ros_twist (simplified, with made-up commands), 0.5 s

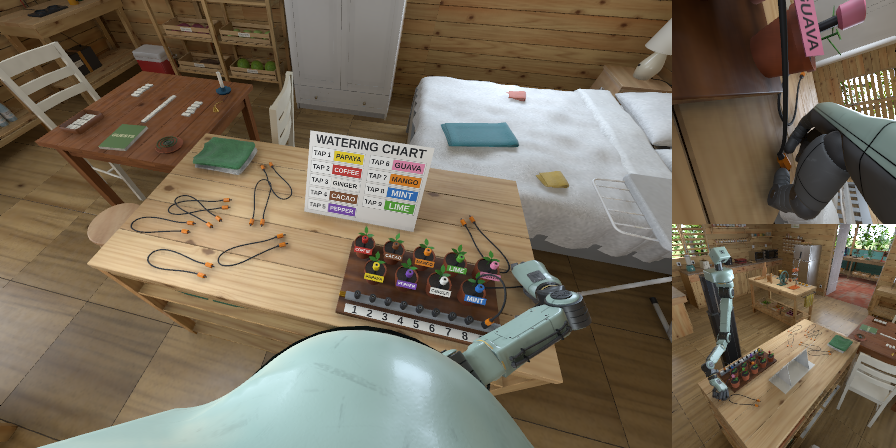R 610 -484 823, 26 -48 -84, 91 42 4, 14, tips 22 33 128, 23 80 130, 8 53 89, -13 48 79. Base. Camera 102 19 1628, 59 15 -79, 25 -97 0

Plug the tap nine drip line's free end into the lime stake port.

twist: {linear: {x: 0.001, y: 0.000, z: 0.002}, angular: {x: 0.00, y: 0.00, z: 0.00}}
gripper: {position: 0.005}
thumb: {thumb_x: 0.001, thumb_y: 0.011, thumb_z: -0.002}
index: {index_x: 0.003, index_y: -0.016, index_z: 0.000}
middle: {middle_x: 0.000, middle_y: 0.000, middle_z: 0.000}
ring: {ring_x: 0.000, ring_y: 0.000, ring_z: 0.000}
cmd_vel: {linear: {x: 0.000, y: 0.000}, angular: {z: 0.000}}
